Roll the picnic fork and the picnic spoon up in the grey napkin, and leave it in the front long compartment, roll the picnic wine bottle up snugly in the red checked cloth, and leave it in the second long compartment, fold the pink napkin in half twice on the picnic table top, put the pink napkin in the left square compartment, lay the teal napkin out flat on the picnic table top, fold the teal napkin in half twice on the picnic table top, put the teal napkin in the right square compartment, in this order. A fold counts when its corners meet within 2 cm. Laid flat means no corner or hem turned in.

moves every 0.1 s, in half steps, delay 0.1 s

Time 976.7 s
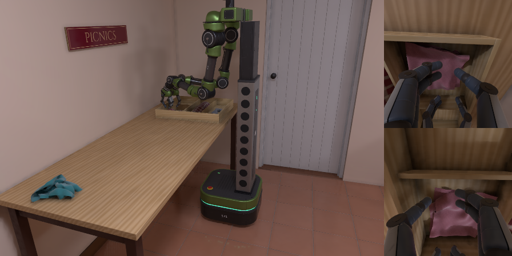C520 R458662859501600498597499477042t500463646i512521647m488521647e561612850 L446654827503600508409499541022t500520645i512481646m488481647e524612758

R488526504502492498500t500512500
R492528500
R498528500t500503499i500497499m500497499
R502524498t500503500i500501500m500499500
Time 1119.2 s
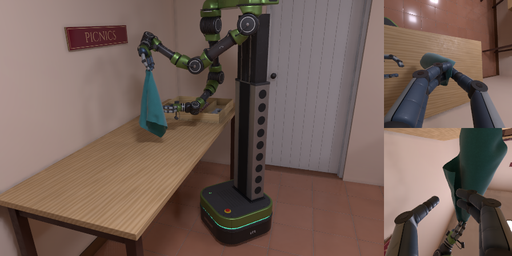C520 R449626706431485429571499430033t500475646i512524646m488524646e544593794 L438556675524582447456460419000t500506646i512499646m488495648e508556700

R460514464494484506500
R462510462494484506500
R462508460494486504500
R464504460494488504500
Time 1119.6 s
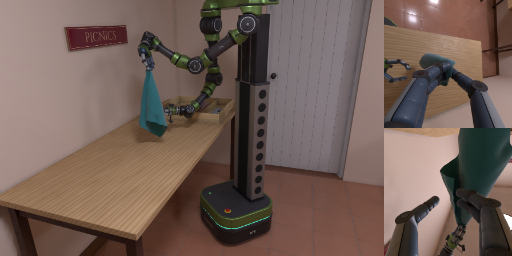C520 R442629700438480424578500437032t500475646i512524646m488524646e538594785 L438556675523582447456460419000t500506646i512499646m488495648e508556700

R466500458496490502500
R468494458
R470490458
R474484458
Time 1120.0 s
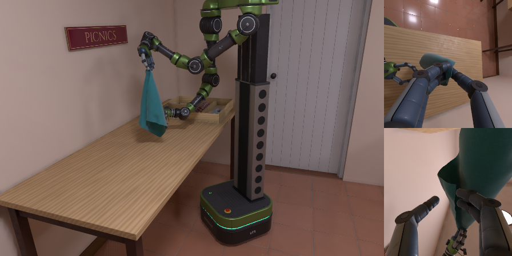C520 R435629693443477421581499441032t500475646i512524646m488524646e532594778 L438556675524582447456460419000t500506646i512499646m488495648e508556700

R476484458
R482484464
R486486472
R492492484
